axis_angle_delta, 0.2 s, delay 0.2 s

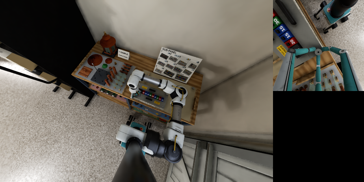R 377 154 88, 0 0 -100, -45 89 0, 24, tips 0 -19 198, 15 9 199, -16 9 199. Base. Camera 91 17 988, 35 13 -93, 36 -93 0

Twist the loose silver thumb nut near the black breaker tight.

position: 0.0 0.0 0.0; rotation: 0.01 -0.01 1.00 57.9; gripper: 3.6; thumb: 0.0 -0.6 0.0; index: 0.6 0.3 0.0; middle: -0.5 0.3 0.0
base: 0.0 0.0 0.0
